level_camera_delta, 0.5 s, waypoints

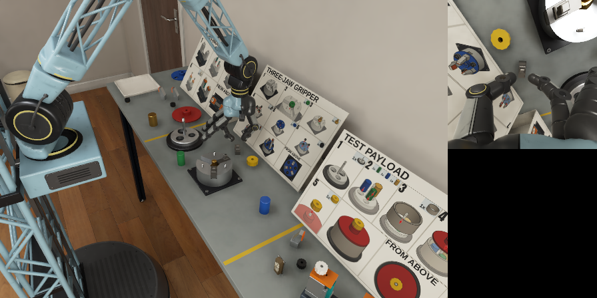R 56 705 1002, 0 100 1, -100 0 -1, 22, tips 0 -24 176, 30 125 157, 0 22 178, -30 124 157. Camera 784, 0 61 79, 100 0 0

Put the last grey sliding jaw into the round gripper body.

R498536500500502500499t500500500i500499500m500500500r500500500
